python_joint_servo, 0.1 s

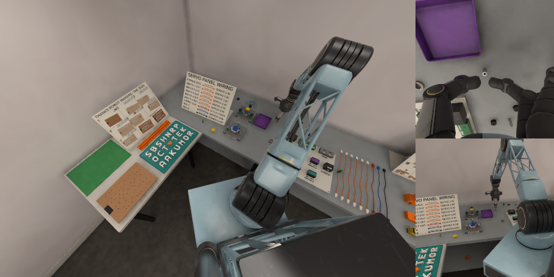R joints 49 52 6 85 -7 42 17, 602 -545 58, 1 -1 -100, 53 -84 1, 15, tips 0 -20 158, 30 125 157, 0 18 160, -30 124 157. Torso joints 502. Base. Camera 9 186 872, 54 -13 -83, -24 -97 0
arm.servo_j([0.851, 0.911, 0.097, 1.488, -0.116, 0.736, 0.300])
arm.gripper.move(0.015)
arm.move_thumb(0.000, -0.020, 0.158)
arm.move_index(0.030, 0.125, 0.157)
arm.move_middle(0.000, 0.018, 0.160)
arm.move_ring(-0.030, 0.124, 0.157)
torso.move(0.502)
base.move(0.000, 0.000, 0.000)

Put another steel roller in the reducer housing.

arm.servo_j([0.850, 0.915, 0.096, 1.487, -0.115, 0.731, 0.301])
arm.move_index(0.030, 0.124, 0.158)
